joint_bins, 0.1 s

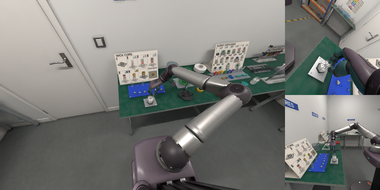R joints 62 66 76 93 -25 66 -83, 494 -20 909, -1 5 -100, -7 100 5, 9, tips 16 34 125, 24 59 126, 7 58 126, -10 41 61, -22 40 55. Torso joints 638. Base. Head -9 52. Camera 17 141 1517, 61 -9 -79, -15 -99 0

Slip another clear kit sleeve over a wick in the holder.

128 128 128 128 128 128 128 0 128 128 128 128 128 128 128 128 128 128 128 128 128 128 128 128 128 128 128 128 128
